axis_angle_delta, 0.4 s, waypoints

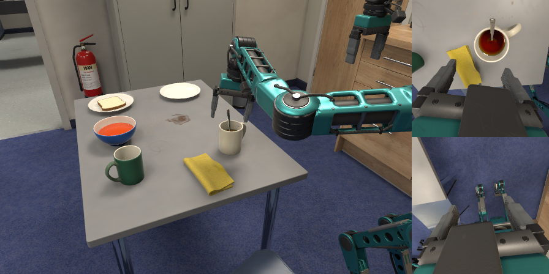R 403 74 1037, 0 0 -100, 0 -100 0, 94. L 485 490 885, 6 14 -99, -41 -90 -16, 94. Camera -240 869 1307, 79 -32 -52, -39 -92 -1

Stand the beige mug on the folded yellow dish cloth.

right position: 0.0 0.0 0.0; rotation: 0.01 1.00 0.01 0.1
left position: 2.9 -2.2 -0.3; rotation: -0.76 0.36 -0.54 10.2
